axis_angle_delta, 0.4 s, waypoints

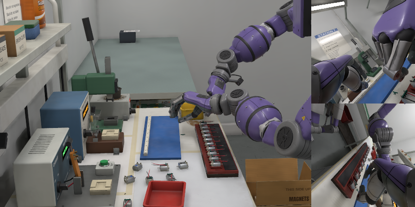R 423 -323 64, 57 8 -82, -8 100 4, 12, tips 18 28 107, 18 66 107, 6 44 74, -10 40 66. L 508 -246 84, 64 -23 -73, -66 32 -68, 10, tips 15 -34 124, 21 -59 126, 4 -59 125, -12 -60 122. Base. Camera 492 1248 570, 6 -96 -28, -100 -5 -3

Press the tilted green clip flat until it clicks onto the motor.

right position: 0.1 0.1 -0.7; rotation: -0.01 0.01 1.00 2.9; gripper: 1.2; index: 0.0 -0.1 0.0; middle: 0.0 0.0 0.0; ring: 0.0 0.0 0.0
left position: 0.0 0.0 0.0; rotation: -0.16 0.60 -0.78 0.1; gripper: 1.0; thumb: 0.0 0.0 0.0; index: 0.0 0.0 0.0; middle: 0.0 0.0 0.0
base: 0.0 0.0 0.0
